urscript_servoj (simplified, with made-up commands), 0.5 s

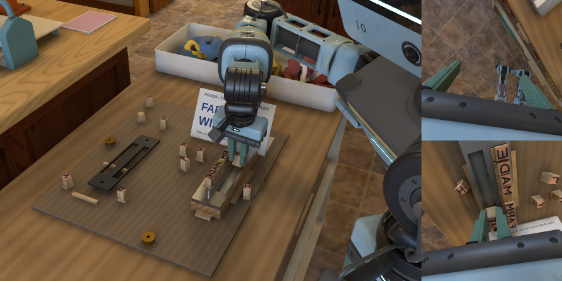R joints 134 67 -98 137 -88 96 19, 365 -298 80, -4 -14 -99, 78 -62 6, 15. L joints 161 59 -86 108 121 -115 57, 414 307 329, 0 0 -100, 0 -100 0, 110. Torso joints 279. Base. Camera 630 496 737, -20 -78 -59, -97 23 2
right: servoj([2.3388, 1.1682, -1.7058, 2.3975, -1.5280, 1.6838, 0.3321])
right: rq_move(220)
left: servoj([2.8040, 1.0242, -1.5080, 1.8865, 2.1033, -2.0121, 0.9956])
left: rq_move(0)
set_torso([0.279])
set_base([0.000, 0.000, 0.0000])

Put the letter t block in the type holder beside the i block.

right: servoj([2.3208, 1.1719, -1.7146, 2.4021, -1.5544, 1.6705, 0.3280])
right: rq_move(233)
set_base([0.000, 0.000, -0.0001])
